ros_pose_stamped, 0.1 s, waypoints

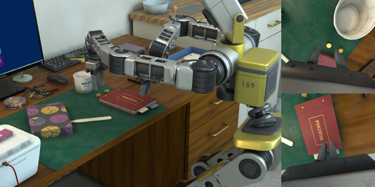R 365 72 66, 33 -6 -94, -17 -98 0, 10. L 578 91 59, -1 0 -100, 8 -100 0, 44. Base. Camera -524 1561 843, 47 -78 -41, -86 -52 -1
right_pose: {position: {x: 0.3646, y: 0.0721, z: 0.0664}, orientation: {x: 0.982, y: -0.086, z: 0.168, w: 0.014}}
right_gripper: {position: 0.0101}
left_pose: {position: {x: 0.5781, y: 0.0908, z: 0.0594}, orientation: {x: 0.999, y: 0.039, z: -0.003, w: 0.002}}
left_gripper: {position: 0.0440}
base: {forward: 0.0000, left: 0.0000, turn_left: 0.000}

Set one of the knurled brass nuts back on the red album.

right_pose: {position: {x: 0.3645, y: 0.0745, z: 0.0637}, orientation: {x: 0.982, y: -0.076, z: 0.171, w: 0.013}}
right_gripper: {position: 0.0092}
left_pose: {position: {x: 0.5837, y: 0.0883, z: 0.0443}, orientation: {x: 0.995, y: 0.098, z: -0.002, w: 0.001}}
base: {forward: -0.0001, left: 0.0000, turn_left: 0.000}
